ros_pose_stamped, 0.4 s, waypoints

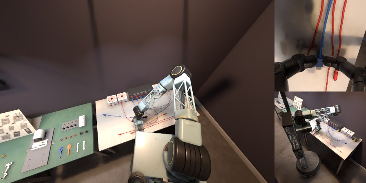R 349 239 922, -16 1 -99, -92 -37 14, 9, tips 0 -18 157, 30 120 161, 0 15 159, -30 126 155. Base. Head 6 53. Camera 14 210 1993, 60 6 -80, 10 -100 0
pose: {position: {x: 0.3490, y: 0.2387, z: 0.9216}, orientation: {x: 0.825, y: -0.559, z: -0.068, w: 0.039}}
gripper: {position: 0.0093}
thumb: {thumb_x: 0.0000, thumb_y: -0.0180, thumb_z: 0.1569}
index: {index_x: 0.0303, index_y: 0.1201, index_z: 0.1612}
middle: {middle_x: 0.0000, middle_y: 0.0147, middle_z: 0.1594}
ring: {ring_x: -0.0303, ring_y: 0.1260, ring_z: 0.1555}
base: {forward: 0.0000, left: 0.0000, turn_left: 0.000}
head: {pan: 0.098, tilt: 0.921}

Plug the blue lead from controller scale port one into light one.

pose: {position: {x: 0.3777, y: 0.2601, z: 0.9536}, orientation: {x: 0.754, y: -0.638, z: -0.034, w: 0.150}}
gripper: {position: 0.0000}
thumb: {thumb_x: 0.0000, thumb_y: -0.0021, thumb_z: 0.1469}
index: {index_x: 0.0303, index_y: 0.1203, index_z: 0.1611}
middle: {middle_x: 0.0000, middle_y: -0.0128, middle_z: 0.1409}
ring: {ring_x: -0.0303, ring_y: 0.1253, ring_z: 0.1559}
base: {forward: 0.0001, left: 0.0000, turn_left: 0.000}
